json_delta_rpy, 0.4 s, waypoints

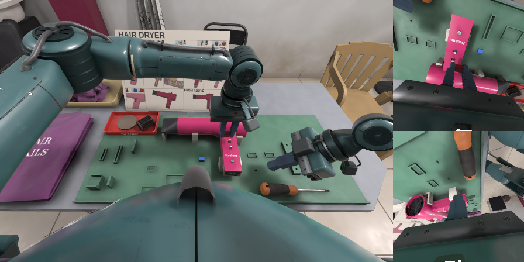R 310 -208 100, 8 59 -80, -99 12 -1, 0. L 401 -90 125, 0 0 -100, 0 100 0, 18. Base. Head 0 52. Camera 105 -1 508, 62 0 -78, 0 -100 0

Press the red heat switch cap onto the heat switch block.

{"right": {"position": {"x": 18.7, "y": 65.1, "z": 10.8}, "rotation": {"roll": 21.0, "pitch": -2.5, "yaw": -7.0}}, "left": {"position": {"x": -0.1, "y": -13.9, "z": -4.0}, "rotation": {"roll": -0.4, "pitch": 0.2, "yaw": -0.5}, "grip": 0.00}, "base": {"forward": -0.7, "left": -0.2, "turn_left": 0.0}}
